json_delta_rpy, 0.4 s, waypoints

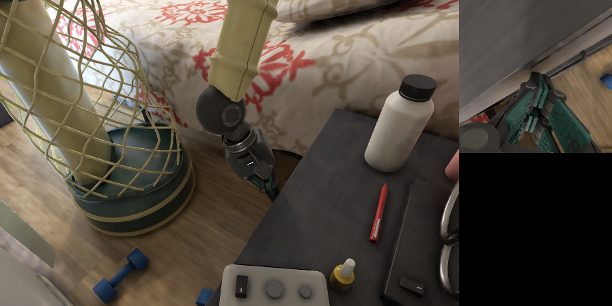R 484 -608 80, 40 -14 -90, -91 6 -41, 0. Camera 349 -961 562, 9 71 -70, 98 -19 -6

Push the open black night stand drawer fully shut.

{"arm": {"position": {"x": -18.9, "y": 18.9, "z": 10.0}, "rotation": {"roll": -0.4, "pitch": -0.8, "yaw": 0.0}, "grip": 0.24}}
